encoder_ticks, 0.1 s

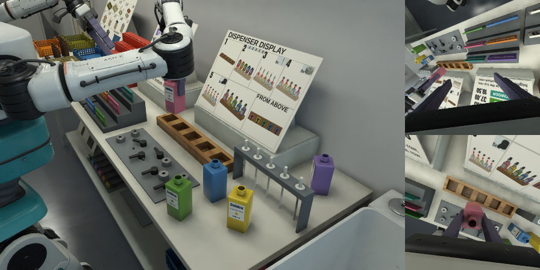R joints 98 34 -84 83 -85 101 51, 519 -188 1031, 0 -1 -100, -3 -100 1, 49. L joints 91 55 -74 92 -68 74 -164, 540 174 1090, 21 -59 -78, 41 77 -48, 128. Torso joints 367. Base. Camera -177 -895 1445, 66 55 -51, 64 -77 0
3163,2435,1090,2992,1085,3202,2634,49,3087,2672,1207,3090,1280,2890,186,128,367,0,0,2048

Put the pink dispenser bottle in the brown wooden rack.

3156,2356,1081,2912,1067,3184,2681,39,3087,2673,1207,3090,1280,2889,185,128,367,0,0,2048
